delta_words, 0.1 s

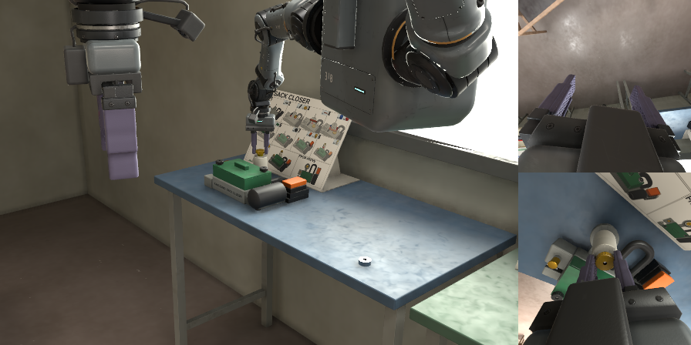R 7 610 1957, 0 100 0, 100 0 -10, 30. L -152 197 620, 0 100 0, -31 0 95, 94. Base. Camera 1550, 0 33 94, 100 -1 0

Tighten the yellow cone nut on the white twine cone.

R right 0 close 30 L right 0 B500500500
